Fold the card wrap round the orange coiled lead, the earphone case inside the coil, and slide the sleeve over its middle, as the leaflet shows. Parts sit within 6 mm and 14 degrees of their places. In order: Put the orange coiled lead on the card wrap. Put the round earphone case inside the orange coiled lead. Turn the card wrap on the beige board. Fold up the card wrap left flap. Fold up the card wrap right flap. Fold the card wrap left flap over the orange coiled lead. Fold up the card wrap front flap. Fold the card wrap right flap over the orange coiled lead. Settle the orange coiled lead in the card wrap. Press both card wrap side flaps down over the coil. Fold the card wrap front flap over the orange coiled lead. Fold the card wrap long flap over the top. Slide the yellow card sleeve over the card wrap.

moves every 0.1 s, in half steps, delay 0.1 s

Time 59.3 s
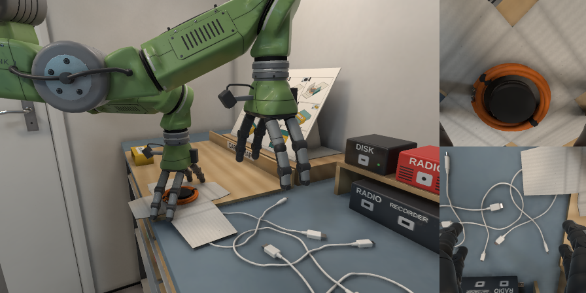C514 R521537366500600503462497592126t518426647i518574647m482574647r482426647e447498355 L472573401499600500529500596126t518601627i518397628m482398628r482604628e401502429

L504504514500460500500
L504502514500458502500
L502502512500458502500
L500502512500458500500t500501500
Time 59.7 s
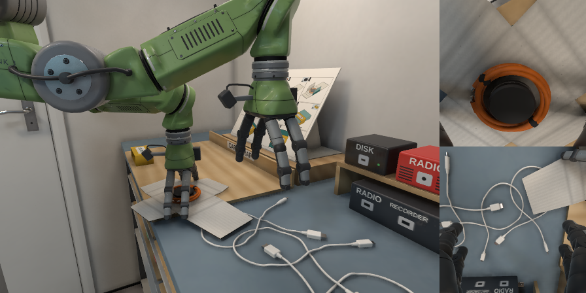C514 R521537366500600503462497592126t518426647i518574647m482574647r482426647e447498355 L474574402499600500503500600126t518601627i518397628m482397628r482603628e402501429

L498502512500458500500r500498500
L496502512500458500500
L496502512500460500500
L494504510500460500500t500499500
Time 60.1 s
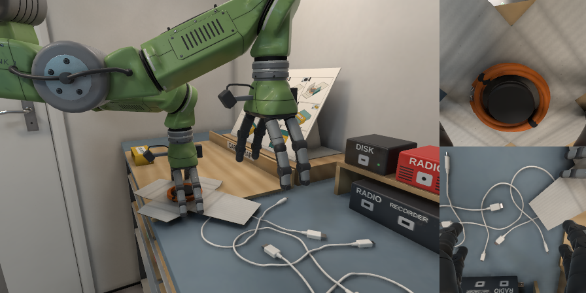C514 R521537366500600503462497592126t518426647i518574647m482574647r482426647e447498355 L475573404500600499474501596126t518602627i518398628m482397628r482601630e402500430

L490504508498458502500
L488504508498458500500r500503497
L484506506498458500500r500504497
L480506506498458500500r500505496
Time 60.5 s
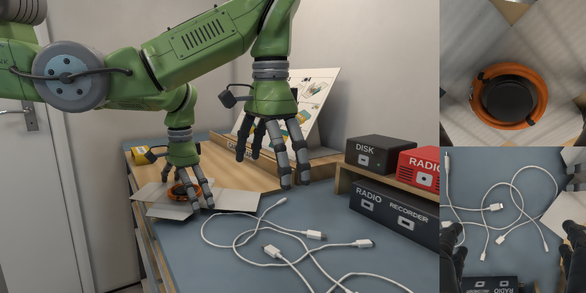C514 R521537366500600503462497592126t518426647i518574647m482574647r482426647e447498355 L476573405500600499448501585126t518601627i518398628m482397628r482599631e401499430

L474506504498458498500r500505496
L468506502500460498500
L456506498500460498500
L446506496498460498500
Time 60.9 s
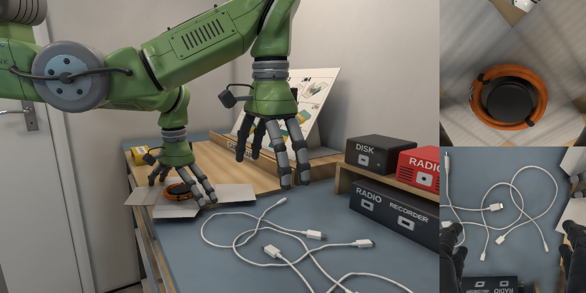C514 R521537366500600503462497592126t518426647i518574647m482574647r482426647e447498355 L473573406502600499426502567126t518601627i518398628m482397628r482603628e397499431

L436506492498466498500t501500500m500501500
L432506488498472500500r500501499
L438504490498480500500
L448504494498484500500m500498499r500499500
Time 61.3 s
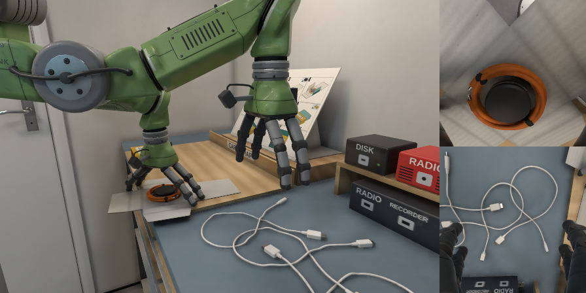C514 R521537366500600503462497592126t518426647i518574647m482574647r482426647e447498355 L462573405503600500412503547126t519601627i518398628m482399629r482604627e387498433

L460504496498488502500r500499501
L470502496500492502500
hold
L492500500
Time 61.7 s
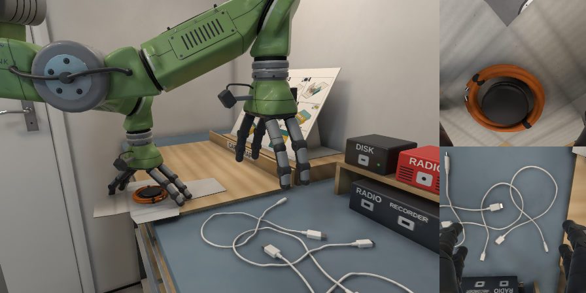C514 R521537366500600503462497592126t518426647i518574647m482574647r482426647e447498355 L455574404504600499408504539126t519601627i518397628m482396628r482602628e380498435

Lm500501501
Li500501501m500502501
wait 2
L500502502500494502500e504508500
L500502502500490502500i500502501
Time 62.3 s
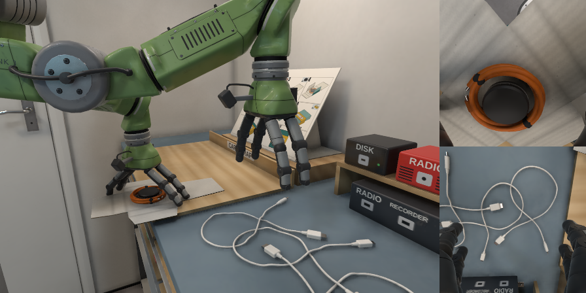C514 R521537366500600503462497592126t518426647i518574647m482574647r482426647e447498355 L454574403504600499408504539126t519601627i518397628m482398628r482603629e380497436

hold
L498502502
hold
Lt499500500
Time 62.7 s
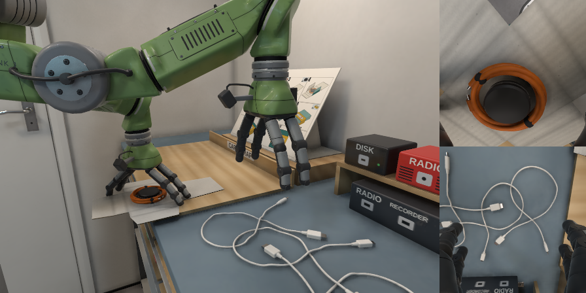C514 R521537366500600503462497592126t518426647i518574647m482574647r482426647e448498355 L455574403504600499407504535126t519601627i518399629m482398629r482603629e380498435

hold
R498490500e500488498 L496494502i500499499e504496498
R498474500e500474500 L496478502e502484500
R498458502e502462500 L498460502i500498499m500499499e502470500
R496456502e502462500 L500456500500498500500e502464500
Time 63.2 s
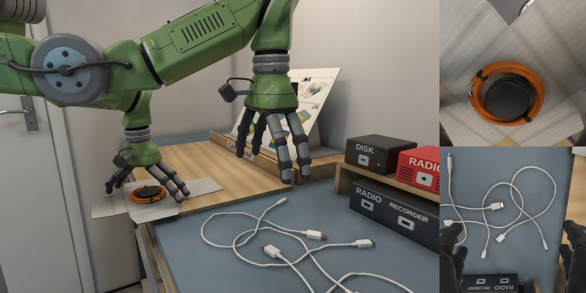C514 R521533366500600503462497592126t518426647i518574647m482574647r482426647e447496355 L454571404503600499406503535126t518601627i518399630m482399630r482603629e380497436

R496460500e502464500 L498460500t501500500e502464500
R496464500e502466500 L498466500e502464500
R498464500e502464500 L498464500e502464500
R498462500e502464500 L498464502e502464500
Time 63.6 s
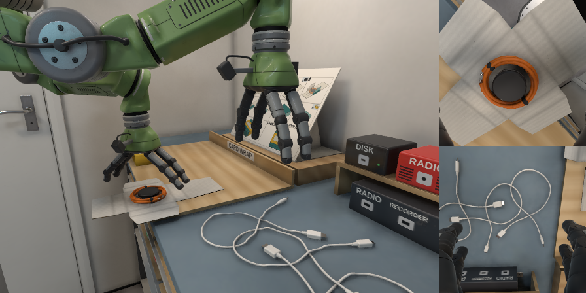C514 R521525366500600503462497592126t518426647i518574647m482574647r482426647e448488355 L454563404503600499406503535126t519601627i518397628m482399629r482603629e380490435

R498464500e502464500 L498464502e500464500
R498462502e502464500 L498462500e500464500
R496464502e502466500 L498464500e502466500
R496470500e500470500 L498470500e502468500
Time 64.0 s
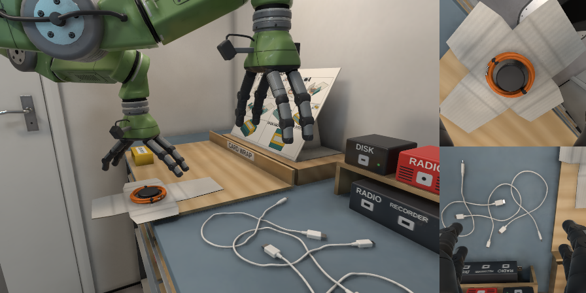C514 R521518366500600503462497592126t518426647i518574647m482574647r482426647e448480355 L455555404503600499406503535126t519601627i518397628m482399629r482603629e380482435

R496482500e498478498 L496484502e502474498
Re502490500 Le502488500
Re502498500 L498500500e502498498
Le500502500
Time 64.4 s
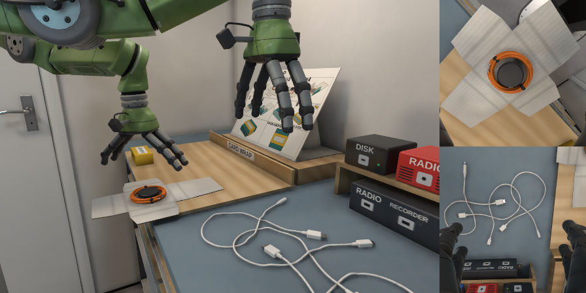C514 R521515366500600503462497592126t518426647i518574647m482574647r482426647e447476355 L454552404503600499406503535126t519601627i518397628m482399629r482603629e380477435

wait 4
R498498500
hold
hold
R468526510518500508500t500504500i500496500m500496500r500504500 L494500540482520492500t500496503i500505503m500505503r500495503
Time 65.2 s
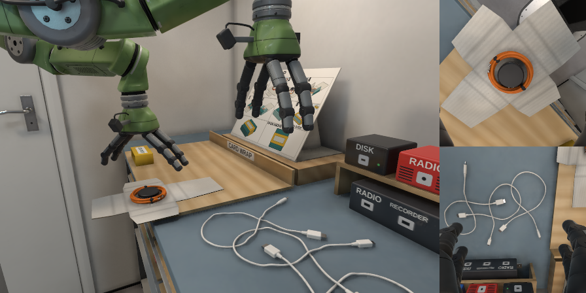C514 R521515366500600503462497592126t518426647i518574647m482574647r482426647e447476355 L454552404503600499406503535126t519601627i518397628m482399629r482603629e380477435

R440554520536500516500t500510500i500491500m500491500r500509500e460512478 L489500580466538484500t500490509i500511507m500511507r500489507
R422570527544500520500t500512500i500488500m500488500r500512500 L483502600460546476500t500488510i500513507m500513508r500487507
R422566529544500520500t500510500i500489500m500489500r500511500 L483500598460544470500t500488510i500511507m500512508r500488508
R424572526544500520500t500507500i500489500m500489500r500511500 L485504598462544468500t500487509i500510507m500510507r500489508
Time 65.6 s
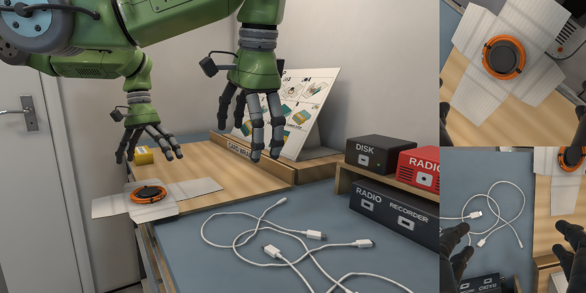C514 R509526371489596526464472589109t518437647i518563647m482563647r482437647e441478352 L452552418511596474419524554126t519590636i518409636m482410637r482591636e369478440

R430572524546500520500t500505500i500489500m500489500r500511500 L489504598466542464500t500488508i500512508m500512508r500489508
R430574524546500520500t500505500i500489500m500489500r500511500 L491504596468540462500t500489506i500513508m500512507r500487508
R502500500500500500500t500506500i500489500m500489500r500511500 L500500500500500500500t500491503i500513505m500513504r500486505
R528470490t500507500i500489500m500489500r500511500 L504498460t500492501i500512503m500513502r500486502
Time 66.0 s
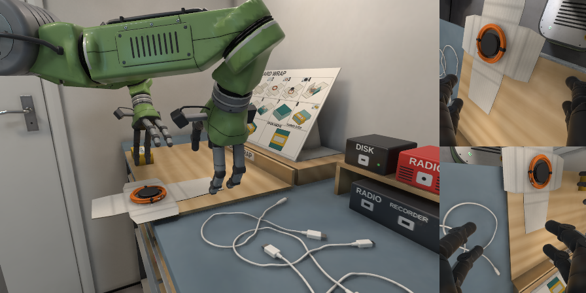C514 R495540376477582553470442576088t518445647i518549647m482549647r482451647e432485349 L450551437522582448445555563126t519576646i518423645m482424645r482577645e366482439

Rt500508500i500489500m500489500r500511500 L500496470i500510501m500511500r500489500
Rt500509500i500488500m500488500r500512500 Lt500497500i500512500m500512500r500489500
Rt500509500i500488500m500488500r500512500 Lt500497500i500512500m500512500r500488500
Rt500509500i500488500m500488500r500512500 Lt500493500i500512500m500512500r500487500
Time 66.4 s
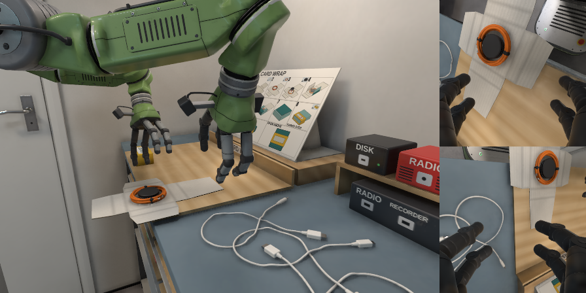C514 R500535374481587545467451581064t518456647i518536647m482536647r482464647e434483349 L450551430519587455436545562114t519568647i518438647m482440646r482561646e365481439

Rt500510500i500489500m500489500r500511500 Lt500489500i500512500m500512500r500488500
Rt500512500i500494500m500494500r500506500 Lt500489500i500512500m500512500r500488500
Rt500512500i500496500m500496500r500504500 Lt500490500i500512500m500512500r500487500
R488506502506500502500t500504499i500493498m500493498r500506498 L514498508t500491500i500512500m500512500r500488500
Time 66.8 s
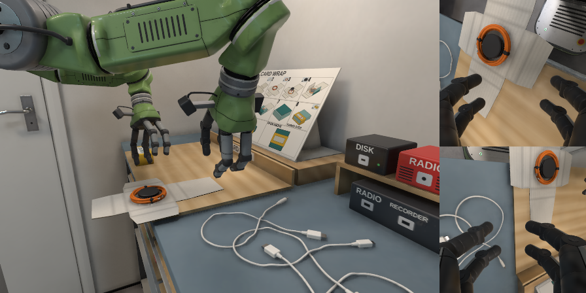C514 R500535374481587545467451581039t518469647i518524647m482524647r482475647e434483349 L451551430519588455436545562087t519556647i518453646m482455646r482545646e365481439

R472522508514500506500t500514496i500478492m500478492r500522492e496502498 L542494520t500491500i500512500m500512500r500488500e542520512
R460536512522500510500t500505500i500501500m500501500r500501500 L548496542494508492500t500490500i500512500m500512500r500488500
R458540514524500510500t500510498i500491497m500491497r500509497 L528500564482520480500t500490500i500512500m500512500r500488500
R458538514526500510500t500497502i500511504m500511504r500489504 L501504580474530466500t500490500i500512500m500510500r500490500
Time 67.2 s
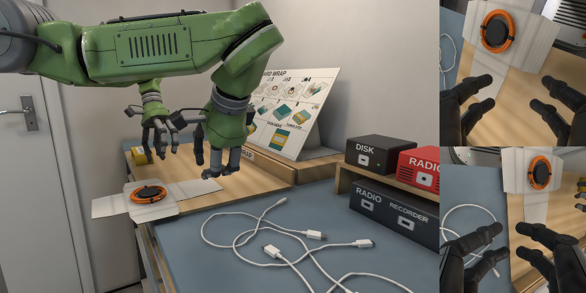C514 R494541376477581554470441575019t518480646i518514644m482514644r482486644e432484349 L458551436520585452440550563060t519543647i518467647m482469647r482531647e372484441

R456538516526500512500t500497501i500508502m500508502r500492502 L481504586472534458500t500488500i500505500m500505500r500495500
R454540514524500512500 L462504568476528460500t500488500i500505500m500503500r500497500
R454540514524500510500 L444502536482520470500t500488500
R464530510520500508500 L448502510490512482500t500498499i500506499m500505499r500495499
